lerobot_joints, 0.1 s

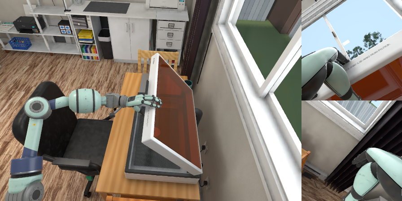R joints 144 11 -85 71 -78 103 -117, 452 9 626, 0 0 -100, 100 0 0, 96, tips 15 -12 123, 21 106 124, 4 106 125, -13 107 122. L joints 19 121 -38 88 62 29 58, 525 638 459, 82 -7 -57, -57 0 -82, 96, tips 15 12 123, 21 -101 126, 4 -107 125, -12 -107 122. Torso joints 345. Camera 540 50 1173, -3 68 -74, 100 7 3
{"right_j1.pos": 143.6, "right_j2.pos": 10.7, "right_j3.pos": -84.7, "right_j4.pos": 71.2, "right_j5.pos": -77.6, "right_j6.pos": 102.7, "right_j7.pos": -117.3, "right_grip.pos": 100, "right_thumb_x.pos": 14.9, "right_thumb_y.pos": -11.9, "right_thumb_z.pos": 123.1, "right_index_x.pos": 21.1, "right_index_y.pos": 105.6, "right_index_z.pos": 124.2, "right_middle_x.pos": 3.9, "right_middle_y.pos": 106.2, "right_middle_z.pos": 125.3, "right_ring_x.pos": -12.6, "right_ring_y.pos": 106.7, "right_ring_z.pos": 121.6, "left_j1.pos": 19.4, "left_j2.pos": 120.7, "left_j3.pos": -38.1, "left_j4.pos": 88.3, "left_j5.pos": 62.5, "left_j6.pos": 28.8, "left_j7.pos": 57.7, "left_grip.pos": 100, "left_thumb_x.pos": 15.1, "left_thumb_y.pos": 12.2, "left_thumb_z.pos": 123.0, "left_index_x.pos": 20.6, "left_index_y.pos": -100.6, "left_index_z.pos": 125.8, "left_middle_x.pos": 3.9, "left_middle_y.pos": -106.7, "left_middle_z.pos": 125.0, "left_ring_x.pos": -12.3, "left_ring_y.pos": -107.0, "left_ring_z.pos": 121.5, "t1.pos": 344.9}

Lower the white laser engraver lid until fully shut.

{"right_j1.pos": 143.7, "right_j2.pos": 10.7, "right_j3.pos": -84.7, "right_j4.pos": 71.3, "right_j5.pos": -77.6, "right_j6.pos": 102.7, "right_j7.pos": -117.2, "right_grip.pos": 100, "right_thumb_x.pos": 14.9, "right_thumb_y.pos": -11.9, "right_thumb_z.pos": 123.1, "right_index_x.pos": 21.1, "right_index_y.pos": 105.6, "right_index_z.pos": 124.2, "right_middle_x.pos": 3.9, "right_middle_y.pos": 106.2, "right_middle_z.pos": 125.3, "right_ring_x.pos": -12.6, "right_ring_y.pos": 106.7, "right_ring_z.pos": 121.6, "left_j1.pos": 22.9, "left_j2.pos": 124.9, "left_j3.pos": -47.9, "left_j4.pos": 92.4, "left_j5.pos": 61.1, "left_j6.pos": 33.1, "left_j7.pos": 59.7, "left_grip.pos": 100, "left_thumb_x.pos": 15.2, "left_thumb_y.pos": 12.1, "left_thumb_z.pos": 122.6, "left_index_x.pos": 20.4, "left_index_y.pos": -100.6, "left_index_z.pos": 125.7, "left_middle_x.pos": 3.9, "left_middle_y.pos": -107.1, "left_middle_z.pos": 125.1, "left_ring_x.pos": -12.2, "left_ring_y.pos": -106.3, "left_ring_z.pos": 121.6, "t1.pos": 344.8}
